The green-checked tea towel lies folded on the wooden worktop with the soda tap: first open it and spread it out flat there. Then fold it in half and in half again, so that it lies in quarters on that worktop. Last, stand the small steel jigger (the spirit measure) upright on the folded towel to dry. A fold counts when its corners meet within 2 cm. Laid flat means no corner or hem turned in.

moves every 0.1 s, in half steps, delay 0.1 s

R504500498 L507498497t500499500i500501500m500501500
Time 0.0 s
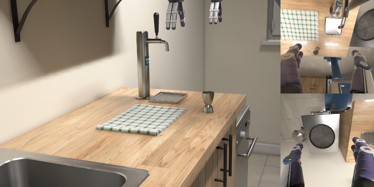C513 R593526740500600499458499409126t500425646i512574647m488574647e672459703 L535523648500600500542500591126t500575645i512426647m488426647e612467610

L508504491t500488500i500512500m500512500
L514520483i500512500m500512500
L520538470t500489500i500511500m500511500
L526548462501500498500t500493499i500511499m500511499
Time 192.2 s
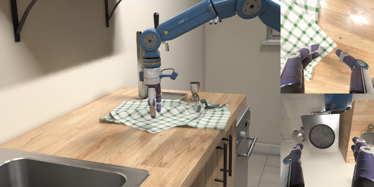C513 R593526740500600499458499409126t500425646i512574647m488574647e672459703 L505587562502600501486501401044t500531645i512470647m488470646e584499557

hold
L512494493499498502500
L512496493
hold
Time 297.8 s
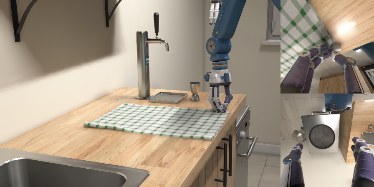C513 R593526740500600499458499409126t500425646i512574647m488574647e672459703 L571599604502599483587506549000t500508646i512492647m488499647e602470585

Lt500477486m500515491
hold
hold
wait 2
L503494492502498497500
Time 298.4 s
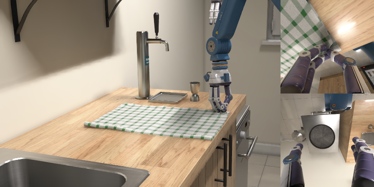C513 R593526740500600499458499409126t500425646i512574647m488574647e672459703 L571600604502599483587506549000t500506645i512493647m488504644e602470585

L504488493504496493500
L503484495507492490500
L504482498505492489500
L504484501504492491500
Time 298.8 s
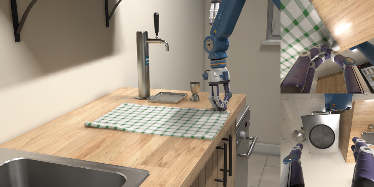C513 R593526740500600499458499409126t500425646i512574647m488574647e672459703 L571597605508599487585500553000t500506645i512493647m488504644e602470580

L507486504502494494500
L510488507499494497500
L509490508498492499500
L509492508500492500500
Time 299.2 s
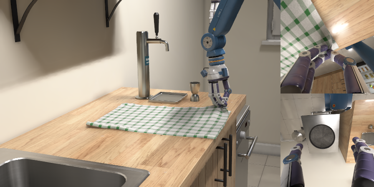C513 R593526740500600499458499409126t500425646i512574647m488574647e672459703 L572595607513598488582496556000t500506645i512494647m488504644e603469581

L507492507500494500500
L507492504500494500500
L505492503
L504494501500498500500
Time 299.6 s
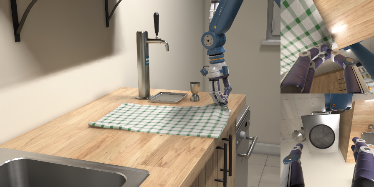C513 R593526740500600499458499409126t500425646i512574647m488574647e672459703 L573593609513598489580496560000t500506645i512494647m488504644e605468586

hold
hold
hold
hold
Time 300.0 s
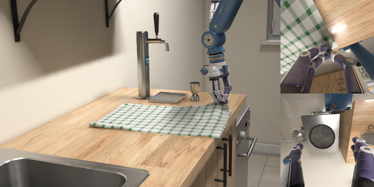C513 R593526740500600499458499409126t500425646i512574647m488574647e672459703 L573593610514598489580496560000t500506645i512494647m488504644e605467587

hold
L505504496
L505508496
L507512497
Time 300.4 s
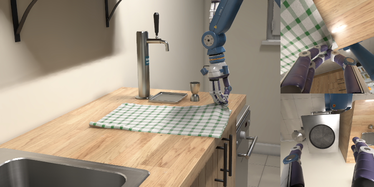C513 R593526740500600499458499409126t500425646i512574647m488574647e672459703 L573594610514598489580496560000t500506645i512494647m488504644e605467587

L507514497
L507514497
L507510497
hold
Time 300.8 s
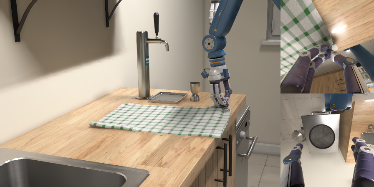C513 R593526740500600499458499409126t500425646i512574647m488574647e672459703 L574597611514598489580496560000t500506645i512494647m488504644e603468590

hold
L503500495
hold
Lt500478487i500519491m500513493
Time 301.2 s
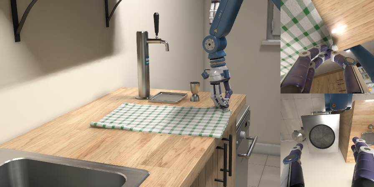C513 R593526740500600499458499409126t500425646i512574647m488574647e672459703 L574597611514598489580496560000t500506645i512494647m488504644e603469591

Lt500487492i500510495m500503497
Lt500506498i500493499m500485501
Lt500517500i500482500m500471503
Lt500519501i500480501m500475502
Lt500518502m500481502
